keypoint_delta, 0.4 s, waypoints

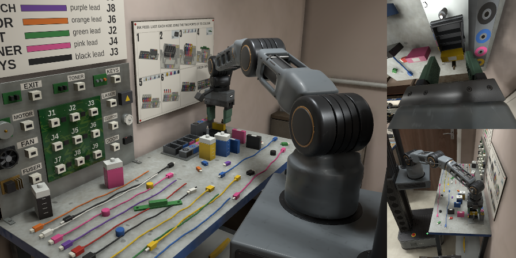R 92 375 1258, 0 100 0, -81 0 59, 56. Base. Camera 1301, 0 32 95, 100 0 0

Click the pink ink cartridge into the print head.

R535455468 B500500500
